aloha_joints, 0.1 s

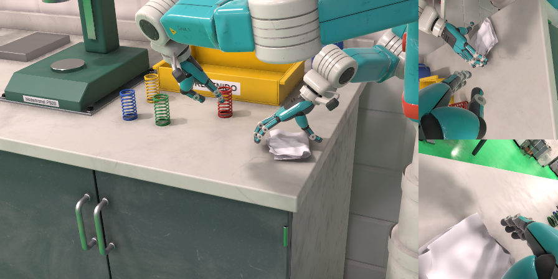R joints 19 15 -62 109 1 -71 48, 260 56 863, -5 15 -99, 93 37 1, 63, tips 10 -25 70, 14 87 70, 3 88 71, -8 88 68, -21 83 54. L joints 83 50 -85 72 110 -77 -115, 394 201 983, 39 4 -92, 55 79 27, 34, tips 21 -54 59, 18 -95 63, 3 -102 67, -6 -25 39, -14 -25 36. Torso joints 429. Camera 6 912 1324, 39 -80 -45, -91 -42 -4
[1.446, 0.875, -1.478, 1.263, 1.912, -1.346, -2.001, 0.53, 0.021, -0.054, 0.059, 0.018, -0.095, 0.063, 0.003, -0.102, 0.067, -0.006, -0.025, 0.039, -0.014, -0.025, 0.036, 0.333, 0.256, -1.081, 1.911, 0.009, -1.234, 0.846, 1.00, 0.010, -0.025, 0.070, 0.014, 0.087, 0.070, 0.003, 0.088, 0.071, -0.008, 0.088, 0.068, -0.021, 0.083, 0.054, 0.429]

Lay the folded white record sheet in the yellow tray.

[1.446, 0.874, -1.479, 1.264, 1.912, -1.345, -2.000, 0.53, 0.020, -0.055, 0.059, 0.018, -0.094, 0.064, 0.004, -0.101, 0.068, -0.006, -0.025, 0.039, -0.014, -0.025, 0.036, 0.331, 0.256, -1.083, 1.901, 0.004, -1.222, 0.847, 1.00, 0.010, -0.025, 0.070, 0.014, 0.087, 0.070, 0.003, 0.088, 0.070, -0.008, 0.088, 0.068, -0.021, 0.083, 0.054, 0.429]
